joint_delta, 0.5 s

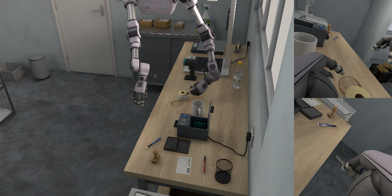R joints 41 -18 27 148 35 -152, 621 41 984, 0 0 -100, 100 0 0, 96, tips 15 -12 123, 26 105 124, 5 106 125, -16 106 122, -40 102 103. L joints 2 30 63 104 -56 -32, 420 328 972, 0 -82 -57, -100 0 0, 63, tips 15 7 125, 25 -99 126, 5 -44 74, -11 -40 66, -27 -37 60. Torso joints 740. Base. Camera 2171 590 2061, -80 -27 -54, -29 96 -5

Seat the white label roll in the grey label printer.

R501500498500500501500 L541450403488497426494t500497500i500506500m500500500r500500500l500500500
